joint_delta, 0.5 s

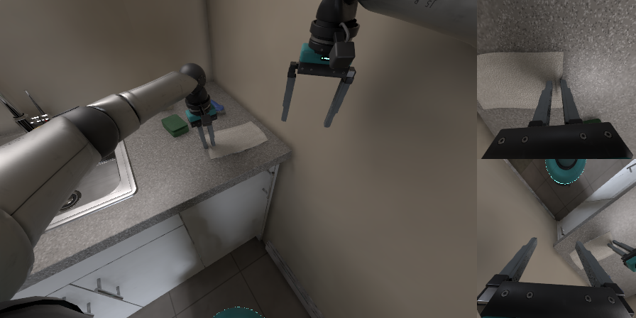R joints 101 20 -88 78 -81 98 -122, 461 -41 1121, 0 0 -100, 0 100 0, 80. L joints 67 33 -64 59 70 -87 61, 531 232 925, 4 -6 -100, -65 76 -7, 16. Torso joints 311. Camera 87 19 1360, 67 16 -73, 24 -97 0

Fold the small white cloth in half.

R500499500498500500499500 L498500498502496501502488
